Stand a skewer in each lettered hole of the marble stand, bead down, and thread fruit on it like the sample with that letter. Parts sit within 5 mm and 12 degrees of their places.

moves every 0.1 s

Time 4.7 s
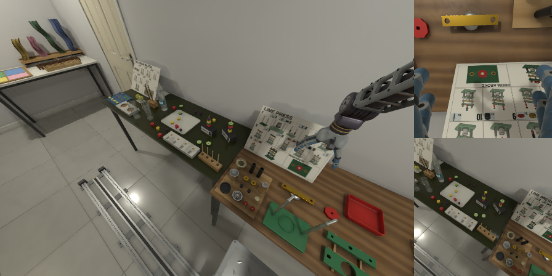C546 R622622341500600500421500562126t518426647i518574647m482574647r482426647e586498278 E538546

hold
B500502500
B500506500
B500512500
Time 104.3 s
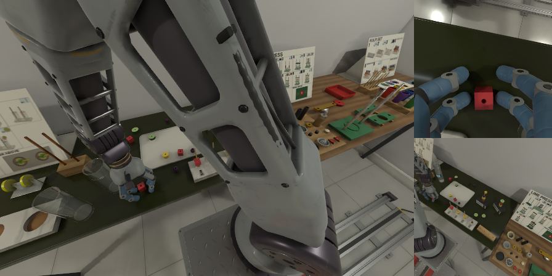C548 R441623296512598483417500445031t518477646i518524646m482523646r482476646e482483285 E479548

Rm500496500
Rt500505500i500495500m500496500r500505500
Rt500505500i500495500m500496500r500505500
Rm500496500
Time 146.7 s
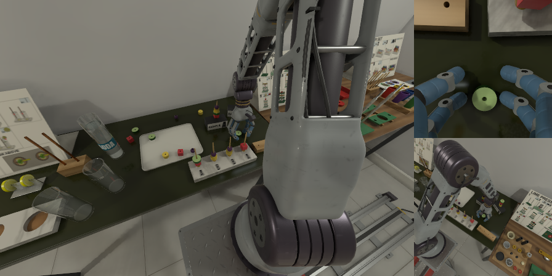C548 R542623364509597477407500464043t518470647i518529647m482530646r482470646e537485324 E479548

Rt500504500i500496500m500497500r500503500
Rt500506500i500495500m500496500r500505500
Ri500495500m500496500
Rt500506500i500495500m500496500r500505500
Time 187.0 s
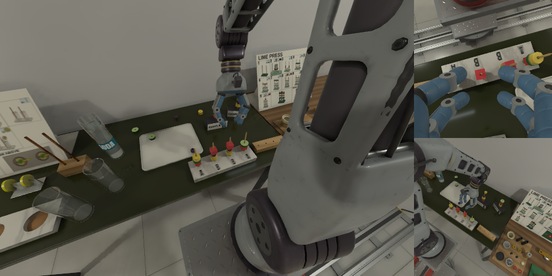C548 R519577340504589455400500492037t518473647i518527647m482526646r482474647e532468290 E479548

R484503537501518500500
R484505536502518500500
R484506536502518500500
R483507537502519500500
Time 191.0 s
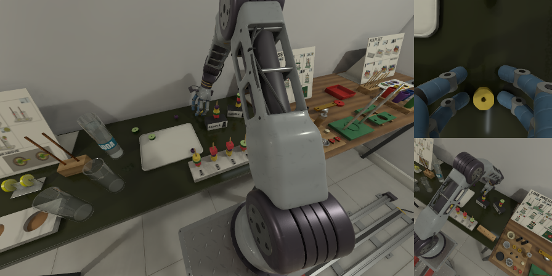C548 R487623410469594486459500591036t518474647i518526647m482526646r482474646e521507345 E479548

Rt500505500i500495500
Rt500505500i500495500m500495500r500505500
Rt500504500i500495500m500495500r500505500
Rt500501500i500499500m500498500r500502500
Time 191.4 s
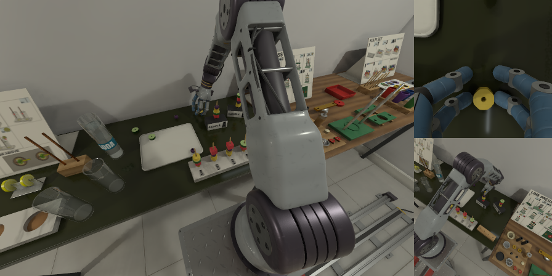C548 R487623410469594486459500591023t518481647i518520647m482521647r482479647e521507345 E479548

Rt500504499i500494498m500494498r500506498
Rt500505499i500493498m500493498r500507498
R500497500r500507498
R500490501t500502499
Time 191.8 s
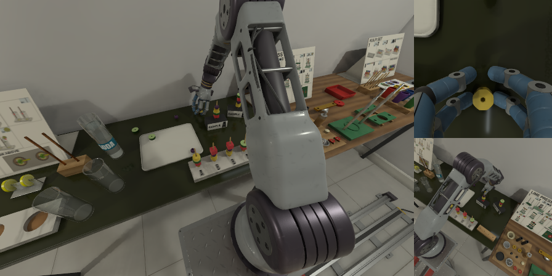C548 R487622410469594486459500591012t518486646i518513645m482519646r482481646e521507344 E479548

R500478502t500497501i500504502m500498501r500502501
R500466502
R501456501r500503500
R501451500i500502500m500497499
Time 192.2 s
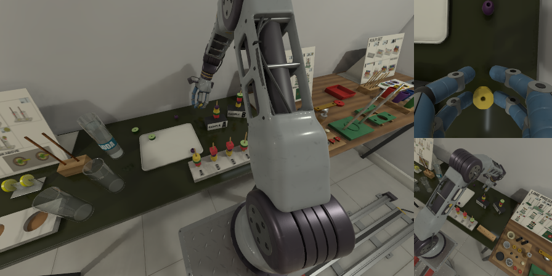C548 R488609411469594486459500591018t518483647i518517647m482520648r482480647e522501340 E479548

R502451499m500496499r500504499
R502455496
R505461491500499500500m500496499r500505499
R508467485500498500500m500495499
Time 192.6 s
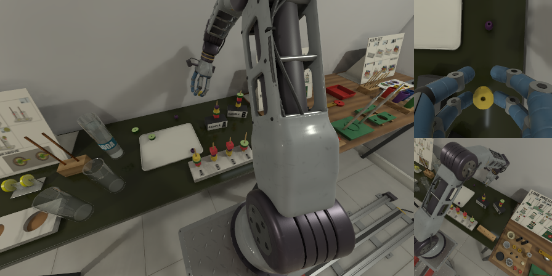C548 R489589409469594486459499591019t518483647i518517647m482519647r482481647e524493332 E479548

R514475479500497500500m500495498r500505498
R520484472499497500500r500506498
R525491465499496500500m500494498
R528496460500496500500m500494498
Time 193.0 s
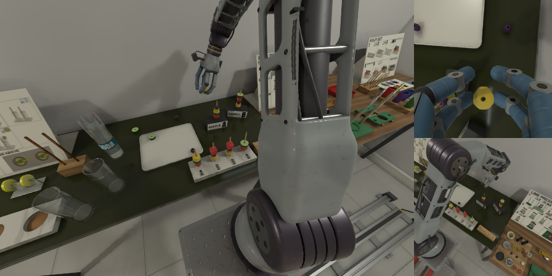C548 R495582399469594485455500589019t518483647i518517647m482519647r482481647e529484321 E479548

R530498457500495500500r500506498
R531500455499495499500m500493498r500507498
R532500456499495499500
R531499456500496500500
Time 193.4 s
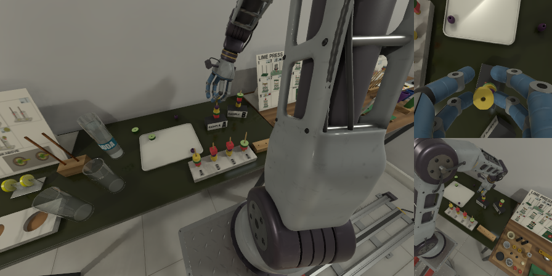C548 R510581378471594483448499586019t518483647i518517647m482519647r482481647e534475307 E479548

R531498456500496500500
R531497456499495499500m500492497
R531498457499495499500r500508497
R531498457499495500500
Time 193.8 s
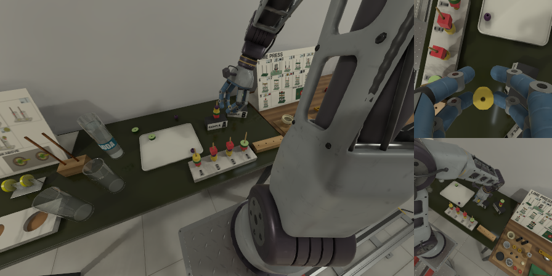C548 R523581359472594481443499582019t518483647i518517647m482519647r482481647e539469292 E479548

R529498459499496500500m500492497
R527499463499496499500
R523504470500497499500m500491497r500509497
R518511479500498499500
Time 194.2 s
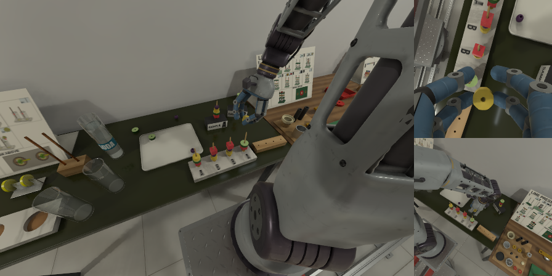C548 R535581342472594480439499579019t518483647i518517647m482519646r482481647e541466280 E479548

R512514487
R505513494
R501509499m500490497r500510497
R500504500
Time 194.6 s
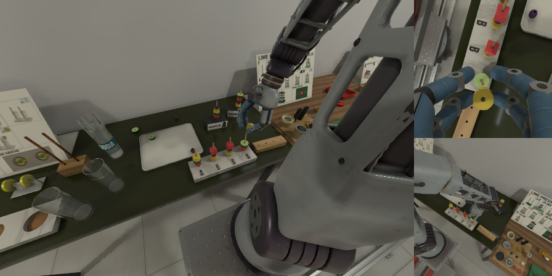C548 R538586339473594479438500578019t518483647i518517647m482519646r482481647e541466281 E479548

hold
hold
Rr500511497
Rm500489498
hold
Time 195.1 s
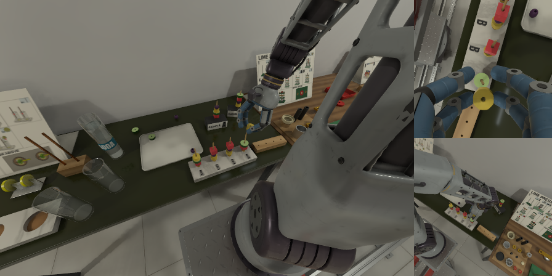C548 R538586339473594479438500578019t518483647i518517647m482519647r482482647e541466281 E479548

hold
Rm500488496
R498500499r500512496
R493502496499500498500
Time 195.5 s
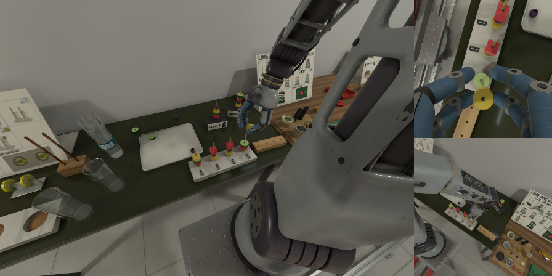C548 R538586339473594479438500578019t518483647i518517647m482518648r482481647e541466281 E479548

R490503495498500495500
R492504496498500494500m500488495
R495504497499500495500
R498505498499500498500r500513496
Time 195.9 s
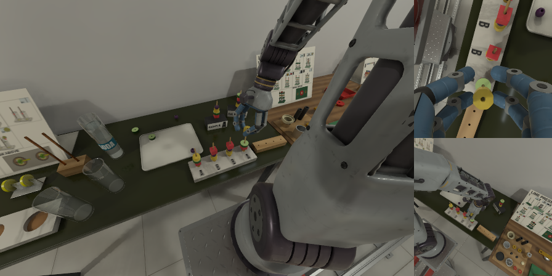C548 R535588337481595477438506578019t518483647i518517647m482518647r482481647e540466280 E479548

R500509499
R502516499r500513495
R502523498
R502529499m500487495
